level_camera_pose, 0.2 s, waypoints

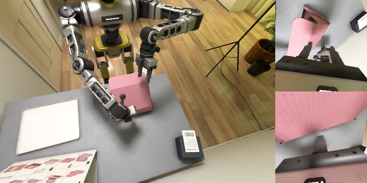R 11 716 228, 32 93 18, 89 -36 27, 0. L 65 530 375, -3 92 -39, 54 -32 -78, 59. Base. Camera 801, 6 87 48, 100 -6 0
R503679307532593518589464527000 L516632344497592461554468422059 B500500500

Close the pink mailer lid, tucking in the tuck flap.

R502679307532593517589464527000 L509635344500595470543473414060
